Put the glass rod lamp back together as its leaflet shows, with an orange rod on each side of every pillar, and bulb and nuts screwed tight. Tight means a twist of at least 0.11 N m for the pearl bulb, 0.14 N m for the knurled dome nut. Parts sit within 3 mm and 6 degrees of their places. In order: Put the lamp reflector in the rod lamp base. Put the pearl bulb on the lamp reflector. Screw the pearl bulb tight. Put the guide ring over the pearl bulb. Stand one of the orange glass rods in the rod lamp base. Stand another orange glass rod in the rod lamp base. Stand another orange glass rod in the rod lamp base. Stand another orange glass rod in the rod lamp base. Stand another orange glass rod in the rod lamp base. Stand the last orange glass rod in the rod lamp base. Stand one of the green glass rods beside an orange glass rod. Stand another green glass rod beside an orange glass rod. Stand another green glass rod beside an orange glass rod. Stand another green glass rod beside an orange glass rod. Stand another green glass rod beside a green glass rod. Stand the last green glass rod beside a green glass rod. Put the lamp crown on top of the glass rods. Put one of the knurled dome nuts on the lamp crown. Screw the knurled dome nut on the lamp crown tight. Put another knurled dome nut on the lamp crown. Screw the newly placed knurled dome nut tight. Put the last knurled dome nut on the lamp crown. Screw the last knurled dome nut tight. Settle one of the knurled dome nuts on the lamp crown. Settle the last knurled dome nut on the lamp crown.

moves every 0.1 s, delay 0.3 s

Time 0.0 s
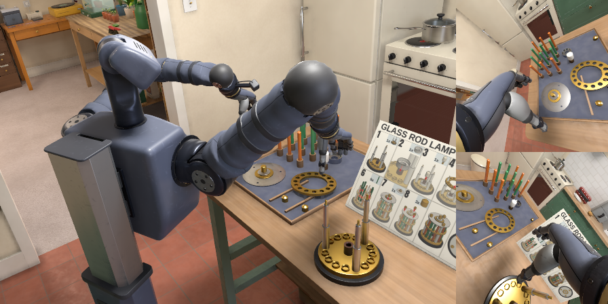C530 R556665510500600500554500584096t515488623i521606624m504606625r487607622l472604602e528574424 L501657573500600500446500416096t515512623i521394624m504394625r487393622l472396602e417611592

hold
R500497500 L500497500
R500491500e500492500 L500491500e500492500
R500484500e501483500 L500484500e500483500
R499477500e500478500 L499478500e500478500
R499473500e497477498 L499473500e500476499
R500475500e498478499 L500475500e500477500
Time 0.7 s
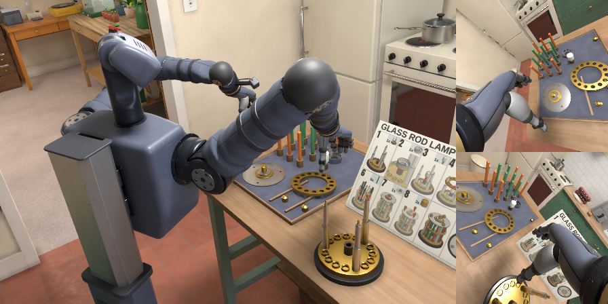C530 R556663511500600500554500584096t515488623i521606624m504606625r487607622l472604602e527572424 L501655573500600500446500416096t515512623i521394624m504394625r487393622l472396602e417609592

R500479500e500479500 L500478500e500479500
R500480500e500479500 L500480500e500480500
R500480500e500479500 L500480500e500480500
R500480500e500479500 L500480500e500479500
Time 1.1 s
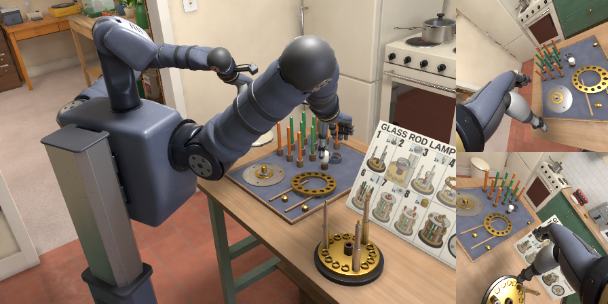C530 R556651510500600500554500584096t515488623i521606624m504606625r487607622l472604602e527560424 L501643573500600500446500416096t515512623i521394624m504394625r487393622l472396602e417597592

R500481500e501480501 L499481500e500480500
R500486500e504482502 L499486500e500483501
R500493500 L500494500
hold
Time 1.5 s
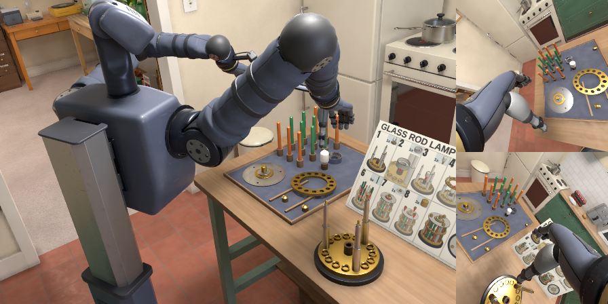C530 R556642511500600500554500584096t515488623i521606624m504606625r487607622l472604602e527551424 L501634573500600500446500416096t515512623i521394624m504394625r487393622l472396602e417588592

hold
hold
hold
hold
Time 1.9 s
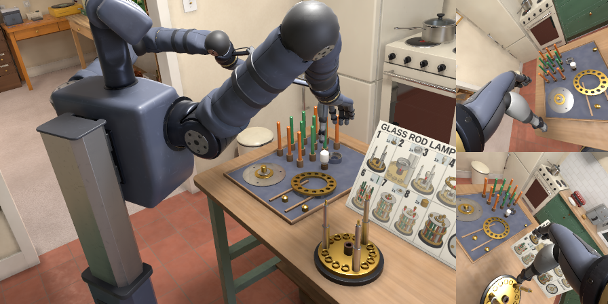C530 R556641511500600500554500584096t515488623i521606624m504606625r487607622l472604602e528549424 L501633573500600500446500416096t515512623i521394624m504394625r487393622l472396602e417586592

B500500496
B501500488
B503500477
B504500468
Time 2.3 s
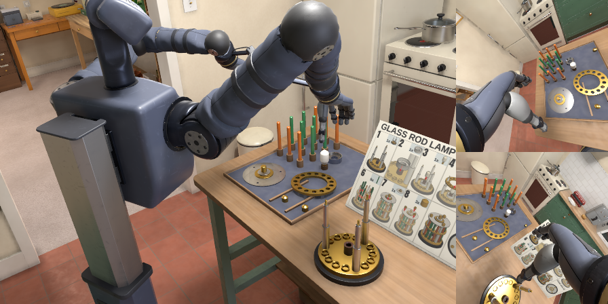C530 R556640510500600500554500584096t515488623i521606624m504606625r487607622l472604602e528549424 L501632573500600500446500416096t515512623i521394624m504394625r487393622l472396602e417586592

R501501498 B504500460
L501500499 B504500452
B505500444
R499499499 L500499498 B507500437
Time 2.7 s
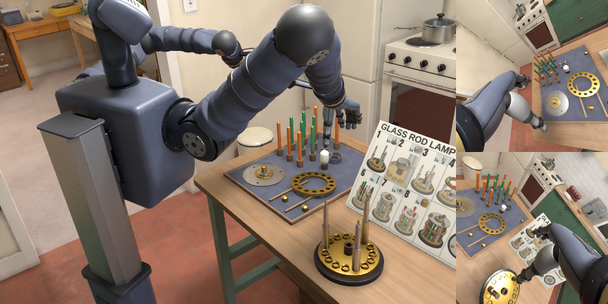C530 R560640499500600500562500579096t515488623i521606624m504606625r487607622l472604602e523549416 L511633567500600500438500421096t515512623i521394624m504394625r487393622l472396602e429586593

B507500431
B507499427
R500500499 B508499423
B509499421
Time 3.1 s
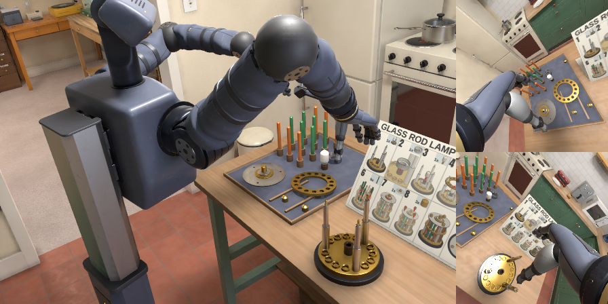C530 R563640475500600500575500566096t515488623i521606624m504606625r487607622l472604602e512549399 L528632550500600500425500434096t515512623i521394624m504394625r487393622l472396602e453586592

B508499420
L500500500 B508499419
B508499420
B508499422
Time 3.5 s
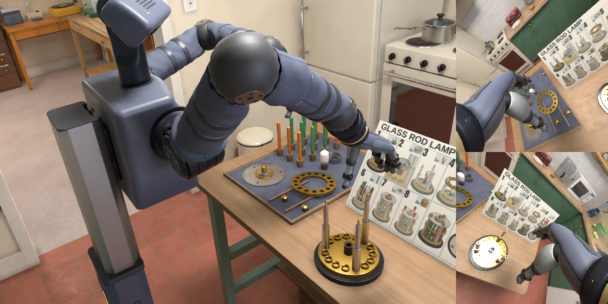C530 R562640444500600500589500546096t515488623i521606624m504606625r487607622l472604602e494549383 L546632525500600500411500454096t515512623i521394624m504394625r487393622l472396602e482586584

B508499425
B508499429
B507500435
B506500441
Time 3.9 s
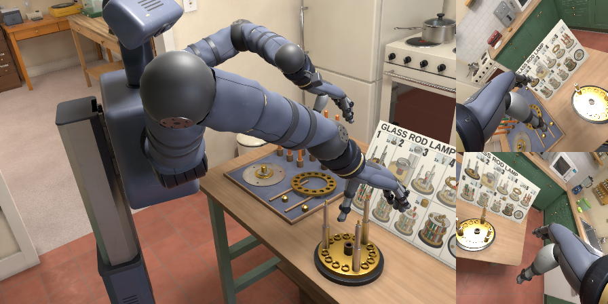C530 R553640414500600500597500524096t515488623i521606624m504606625r487607622l472604602e473549371 L557632497500600500403500476096t515512623i521394624m504394625r487393622l472396602e509586569

B505500447
B504500454
R500500501 B503500463
L500499502 B503500473
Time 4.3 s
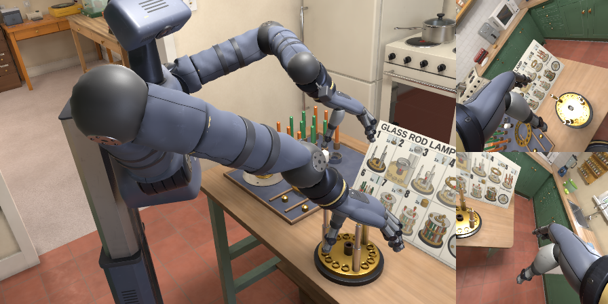C530 R541640393500600500600500506096t515488623i521606624m504606625r487607622l472604602e455549365 L560633474500600500400500494096t515512623i521394624m504394625r487393622l472396602e526586553

B502500482
R501499502 B501500491
R501499502 L500500502
hold
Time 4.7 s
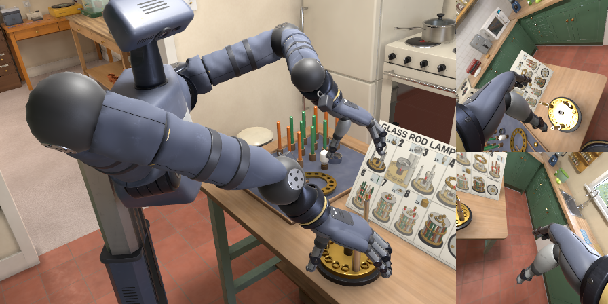C530 R534641384500600500600500497096t515488623i521606624m504606625r487607622l472604602e446549364 L560632463500600500400500503096t515512623i521394624m504394625r487393622l472396602e533586545

hold
hold
hold
Lm500503500
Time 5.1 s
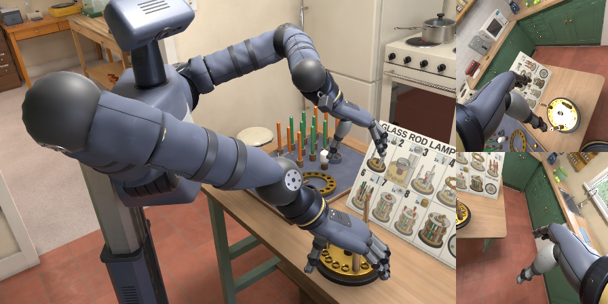C530 R534640384500600500600500496096t515488623i521606624m504606625r487607622l472604602e445549364 L560632463500600500400500504096t515512623i521394624m504394625r487393622l472396602e534586545

Li498500500m500520498r500513502l500503502
Li496500500m500547483r501546492l502524507
Li495500500m502557459r502562468l506556494
Li496500500m502541454r502552450l507562465
Lm502517466r501522455l505540454
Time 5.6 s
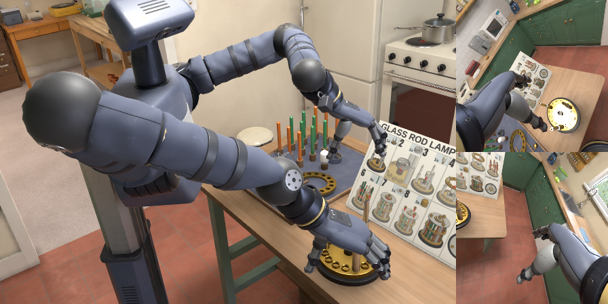C530 R534640384500600500600500496096t515488623i521606624m504606625r487607622l472604602e446549364 L560632463500600500400500504092t515512623i519394624m504416622r488410623l472402605e534586545

Lr501505476l502511463
Lm500501495l500500487
Lt500499500i500505501m500500498r501500495l500499494
L501500505500499500500t500490501i500515501
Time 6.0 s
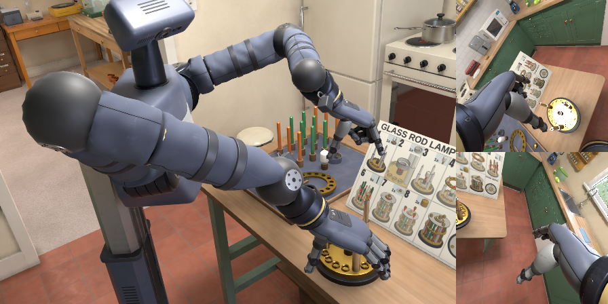C530 R534640384500600500600500496096t515488623i521606624m504606625r487607622l472604602e446549364 L560632463500600500400500504072t515512623i516395624m506456577r489460573l479462569e534586545

L502500511500497500500t500488501i500516501
L503501518501494500500t500485501i500506500
L503503524501492500500t500494500i500504500
L504504531501489500500t500497500
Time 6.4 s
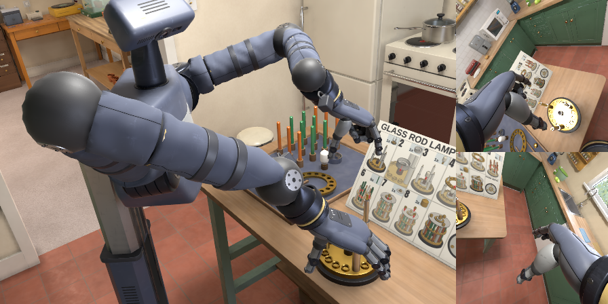C530 R534640384500600500600500496096t515488623i521606624m504606625r487607622l472604602e446549364 L561632465500600500400500502057t515504624i515408625m506456574r490460566l478461560e534586547

L505504537501487500500t500496500i500508500
L507504542501486500500t500497500i500501500
L508504545501486500500
L507504546502486501500
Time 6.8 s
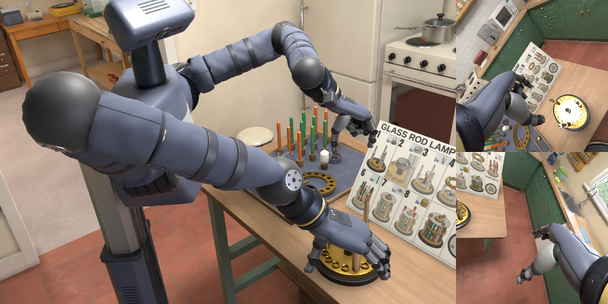C530 R534640384500600500600500496096t515488623i521606624m504606625r487607622l472604602e446549364 L562634478500600501401500486047t515497624i516413625m506456574r490460566l478461559e532586555

L507504547502485501500
L507503547502485501500
L507503546501486500500e486494527
L507503546501486500500
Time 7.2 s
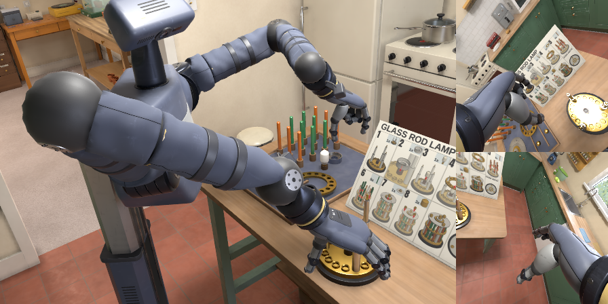C530 R534640384500600500600500496096t515488623i521606624m504606625r487607622l472604602e446549364 L565636498499600503406500465045t515495624i515412625m506456574r490460566l478461559e528587567

L506503546502485501500e486497524
L506504545502485501500
L507505544501486501500
L507507543501486501500
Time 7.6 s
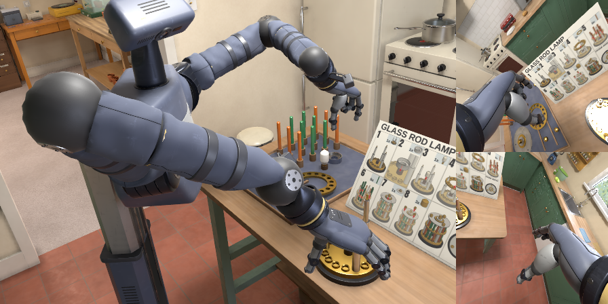C530 R534640384500600500600500496096t515488623i521606624m504606625r487607622l472604602e445549364 L567637518497600504416500445045t515495624i515412625m506456574r490460566l478461559e522586579

L507510543502486501500
L507512542502486501500
L506515542501486501500
L506517542501486501500
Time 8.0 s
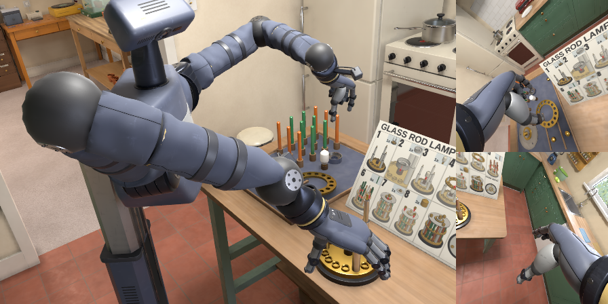C530 R534640384500600500600500496096t515488623i521606624m504606625r487607622l472604602e445549364 L570640537495600505430500429045t515495624i515412625m506456574r490460566l478461559e516588588

L506518541501487501500
L507520541502487501500
L509522541502487501500
L510524539501488501500
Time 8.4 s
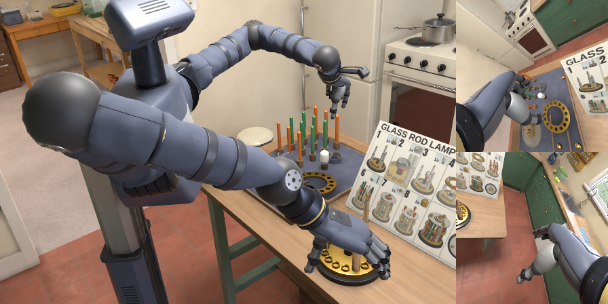C530 R534640384500600500600500496096t515488623i521606624m504606625r487607622l472604602e445549364 L572646554492600505444500417045t515495624i515412625m506456574r490460566l478461559e512592593

L510525536501488501500e498507503
L510525535501489502500
L509526536501489502500
L508527536501489501500
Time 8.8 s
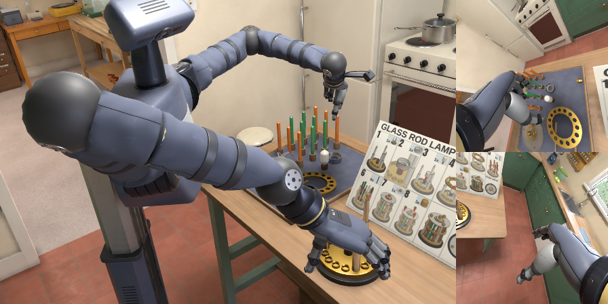C530 R534640384500600500600500496096t515488623i521606624m504606625r487607622l472604602e445549364 L575658573489599504463500407045t515495624i515412625m506456574r490460566l478461559e509597597

L508527534501490501500
L508527532500490501500
L508527530500490501500
L508523526501492501500
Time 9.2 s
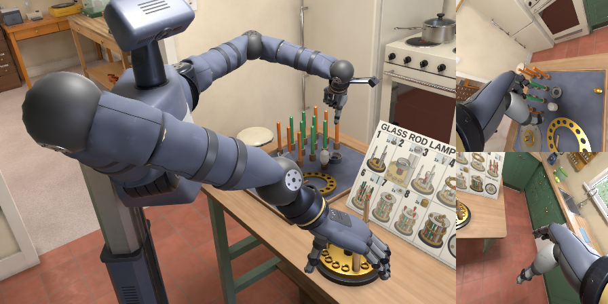C530 R534640384500600500600500496096t515488623i521606624m504606625r487607622l472604602e445549364 L578668587486599503477500403045t515495624i515412625m506456574r490460566l478461559e510601597

L506519521501493501500
L504514516500495500500
L502510512500497500500
L501505507501498500500
